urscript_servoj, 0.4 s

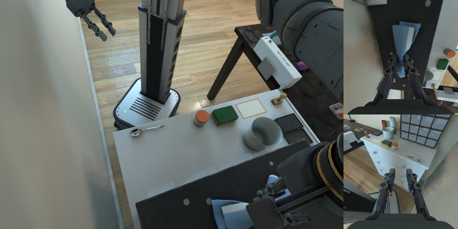R joints -45 13 117 80 -65 80, 230 -54 1008, 20 88 -42, 97 -22 0, 29. L joints 38 37 69 25 -102 120, 566 509 1150, 11 11 -99, -70 -70 -16, 13. Torso joints 939. Camera 655 334 1450, -48 -10 -87, -42 90 13
servoj([-0.7840, 0.2260, 2.0398, 1.3944, -1.1413, 1.3909]) # right
rq_move(185) # right
servoj([0.6556, 0.6428, 1.2025, 0.4405, -1.7818, 2.0980]) # left
rq_move(223) # left
set_torso([0.939])

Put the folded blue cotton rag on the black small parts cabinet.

servoj([0.6196, 0.6405, 1.2140, 0.4636, -1.7767, 2.1130]) # left
rq_move(224) # left
